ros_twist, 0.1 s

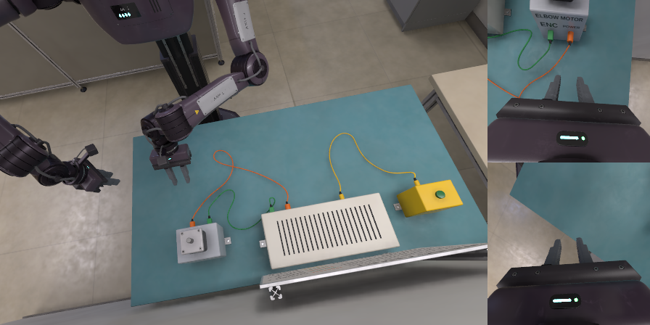R 456 -256 142, -17 20 -97, 77 64 0, 30. L 507 -20 144, 48 -1 -88, -1 -100 0, 31. Base. Camera 789 204 873, -38 -2 -92, 16 98 -9

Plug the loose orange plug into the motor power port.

finished: true
